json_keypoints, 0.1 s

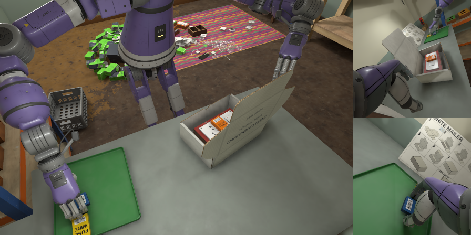R 427 -522 21, 2 0 -100, 100 -5 2, 55, tips 15 11 124, 21 82 125, 4 81 125, -13 83 122. L 466 237 191, 4 -9 -100, -50 86 -10, 70, tips 15 -4 124, 21 -90 125, 4 -89 125, -12 -89 121. Base. Camera 820 -409 677, -58 35 -74, 54 84 -3
{"right": {"points": [424.3, -521.0, 141.5, 388.9, -519.6, 20.8, 464.2, -523.6, 22.2], "thumb": [14.9, 11.2, 124.3], "index": [20.9, 82.3, 125.2], "middle": [4.0, 81.1, 125.1], "ring": [-12.5, 83.0, 121.7]}, "left": {"points": [460.6, 247.2, 310.4, 443.2, 275.7, 186.7, 488.6, 198.2, 195.3], "thumb": [15.1, -4.2, 124.1], "index": [20.8, -89.5, 125.5], "middle": [4.3, -89.2, 125.4], "ring": [-12.1, -89.5, 121.1]}, "base": [0.0, 0.0, 0.000]}

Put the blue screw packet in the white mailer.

{"right": {"points": [423.8, -521.4, 139.5, 388.0, -519.9, 18.9, 463.7, -524.0, 20.2], "thumb": [15.0, 11.0, 124.3], "index": [20.9, 81.6, 125.4], "middle": [4.0, 81.9, 125.5], "ring": [-12.6, 83.7, 121.7]}, "left": {"points": [460.7, 247.1, 310.3, 443.3, 275.8, 186.5, 488.8, 198.1, 195.1], "thumb": [15.2, -4.2, 124.1], "index": [20.9, -89.4, 125.5], "middle": [4.3, -88.9, 125.1], "ring": [-12.1, -89.6, 121.1]}}
